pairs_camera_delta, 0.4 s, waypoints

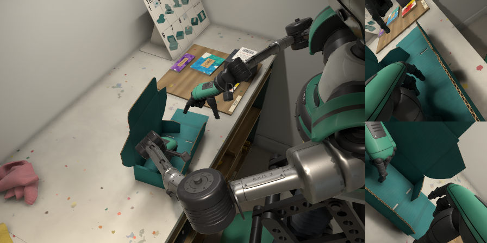R 64 -28 1178, -2 70 71, -98 -16 13, 69, tips 16 -11 123, 15 103 124, 7 44 74, -10 40 67, -21 39 59. L -48 141 1131, -4 72 70, -35 64 -68, 52, tips 16 -1 124, 15 -94 124, 6 -43 74, -10 -40 66, -21 -39 60. Base. Camera 906, 2 -72 -70

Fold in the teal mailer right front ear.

R: position x=-12 y=+44 z=+42 rotation rx=+0.0 ry=+0.3 rz=+0.4 grip=-28 thumb thumb_x=-1 thumb_y=+17 thumb_z=+2 index index_x=+0 index_y=-23 index_z=+1 ring ring_x=+0 ring_y=+0 ring_z=+0 little little_x=+0 little_y=+0 little_z=+0 | L: position x=+0 y=+16 z=+7 rotation rx=-1.2 ry=+0.1 rz=+0.1 grip=-15 thumb thumb_x=-1 thumb_y=-10 thumb_z=+0 index index_x=+2 index_y=+19 index_z=+1 middle middle_x=+0 middle_y=+0 middle_z=+0 ring ring_x=+0 ring_y=+0 ring_z=+0 little little_x=+1 little_y=+0 little_z=+0
